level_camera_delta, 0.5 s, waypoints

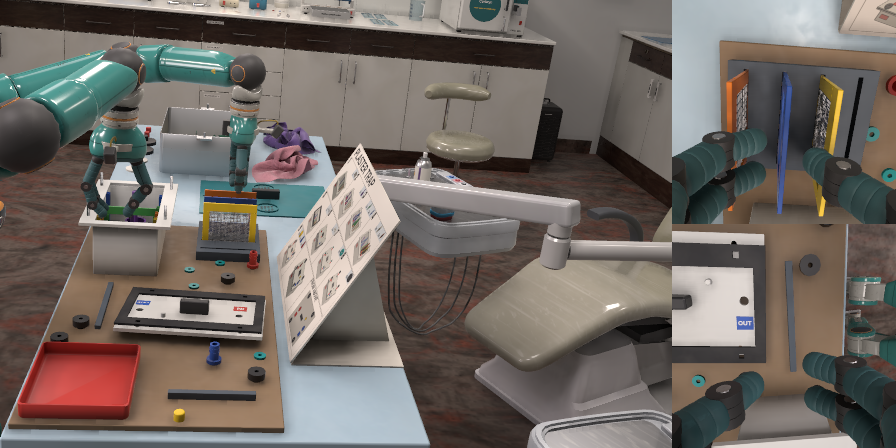R -321 522 1301, -4 100 1, -99 -4 -11, 24, tips 0 -21 145, 12 20 147, -12 20 146. L -147 573 1636, -2 100 -1, 13 0 -99, 22, tips 0 20 145, 12 -19 146, -12 -19 146. Base. Camera 720, 4 37 93, 99 -10 0

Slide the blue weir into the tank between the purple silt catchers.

R500500500500500500501t500500500 L506513502500501498501t500500500i500500500m500500500
